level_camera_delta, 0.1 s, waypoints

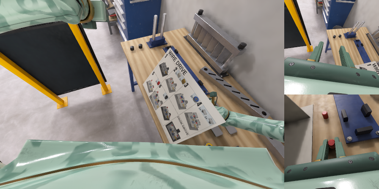R 320 643 339, -28 58 76, 94 -1 35, 19. L -162 230 468, 2 57 82, 100 0 -3, 46. Base. Camera 660, 0 87 50, 100 0 0

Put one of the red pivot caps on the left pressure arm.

R500489500501500501481 L500500500 B500500501
